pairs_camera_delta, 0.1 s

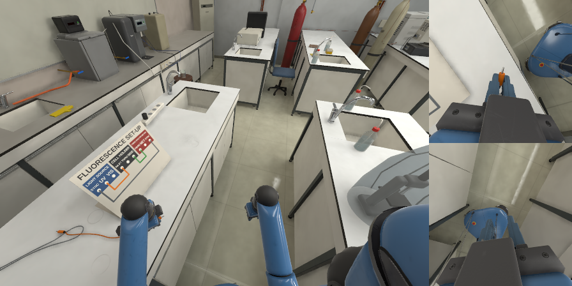R 175 327 729, -2 65 76, 98 -14 14, 31. L -243 319 679, -1 56 83, 45 75 -49, 11. Base. Head -11 43. Camera 812, 0 -72 -69

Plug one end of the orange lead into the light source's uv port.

R: position x=-2 y=+1 z=-5 rotation rx=+0.2 ry=+0.1 rz=-0.1 | L: position x=-3 y=+2 z=-3 rotation rx=+0.2 ry=+0.2 rz=-0.1 grip=-11 | base forward=-23 left=+19 turn_left=+2.3
